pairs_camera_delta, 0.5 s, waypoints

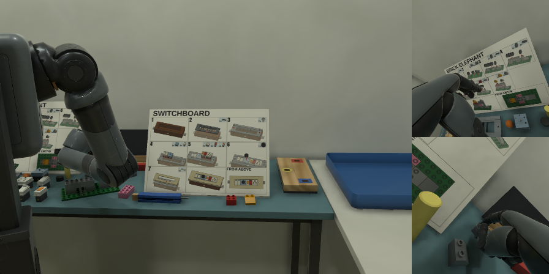R -419 129 1467, 13 86 49, 10 -50 86, 0, tips 35 78 95, 30 110 120, 6 40 65, -13 38 59. L -648 -97 1302, 3 96 27, 38 24 -89, 96, tips 17 13 122, 29 -106 123, 6 -107 125, -18 -107 121. Base. Camera 1286, -3 -96 -27

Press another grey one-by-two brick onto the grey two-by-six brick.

R: position x=-1 y=-34 z=+6 rotation rx=-1.3 ry=-3.3 rz=-0.7 thumb thumb_x=+1 thumb_y=+0 thumb_z=+0 index index_x=-1 index_y=-3 index_z=+2 middle middle_x=+0 middle_y=+0 middle_z=+0 ring ring_x=+0 ring_y=-1 ring_z=+1 | L: position x=+0 y=+0 z=+1 | base forward=+0 left=+0 turn_left=+0.0
